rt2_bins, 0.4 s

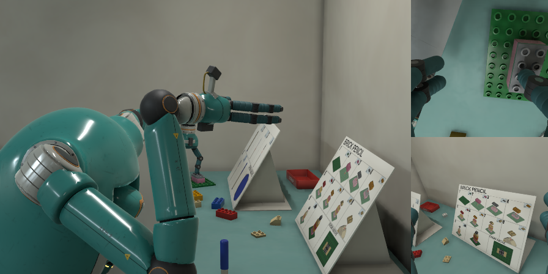R 457 -59 411, 58 81 -7, 80 -58 -12, 126, tips 0 -75 146, 12 74 147, -12 74 147. L 74 802 59, -7 -4 -100, 80 60 -8, 77, tips 0 50 147, 12 -44 146, -12 -44 147. Base. Camera 634 -1199 548, -23 96 -17, 97 23 -1

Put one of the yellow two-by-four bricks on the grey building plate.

0 128 128 128 128 128 128 0 128 128 128 128 128 128 128 128 128 128 127 132 129 128 124 85 128 129 127 128 123 128 128 122 128 128 128 128
